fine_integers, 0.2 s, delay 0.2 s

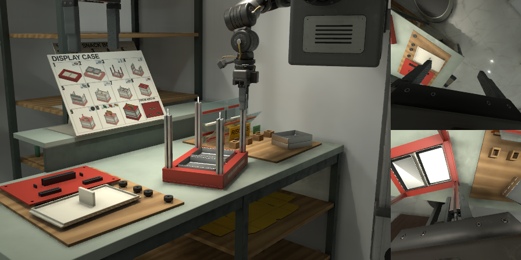R 366 -309 204, 0 0 -100, 2 -100 0, 18. L 432 421 427, 0 0 -100, 0 100 0, 110. Base. Camera -50 1121 454, 37 -90 -22, -92 -38 0
36633,-30908,20380,31391,387,60,1783,43206,42055,42666,4,-31414,-1,11000,0,0,0

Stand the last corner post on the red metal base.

36633,-30824,20124,31391,391,61,0,43189,42060,42672,-2,-31415,-3,11000,-3,0,0
